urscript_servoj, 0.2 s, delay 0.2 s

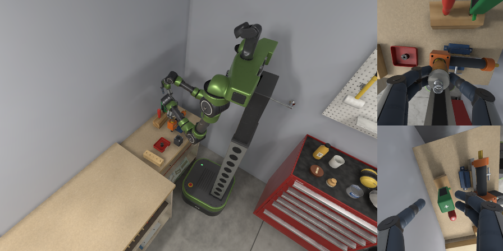R joints -9 18 94 -17 -75 -156, 625 -164 1014, 0 0 -100, -96 28 0, 57, tips 0 -38 145, 12 36 146, -12 37 147. L joints -23 8 99 38 -93 113, 470 -18 967, 0 0 -100, -12 -99 0, 30, tips 0 24 145, 12 -23 146, -12 -23 146. Torso joints 751. Base. Camera -116 1002 2218, 25 -60 -76, -88 -47 8
servoj([-0.1617, 0.3054, 1.6468, -0.2919, -1.3145, -2.7143]) # right
rq_move(139) # right
set_thumb([0.000, -0.038, 0.145]) # right
set_index([0.012, 0.036, 0.146]) # right
set_middle([-0.012, 0.037, 0.147]) # right
servoj([-0.4018, 0.1421, 1.7280, 0.6662, -1.6228, 1.9711]) # left
rq_move(194) # left
set_thumb([0.000, 0.024, 0.145]) # left
set_index([0.012, -0.023, 0.146]) # left
set_middle([-0.012, -0.023, 0.146]) # left
set_torso([0.751])
set_base([0.000, 0.000, 0.0000])

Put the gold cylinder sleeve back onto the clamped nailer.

rq_move(138) # right
set_index([0.012, 0.037, 0.146]) # right
servoj([-0.4025, 0.1369, 1.6980, 0.6651, -1.5949, 1.9500]) # left
rq_move(224) # left
set_thumb([0.000, 0.013, 0.142]) # left
set_index([0.012, -0.015, 0.143]) # left
set_middle([-0.012, -0.014, 0.143]) # left
set_base([0.000, 0.000, -0.0002])
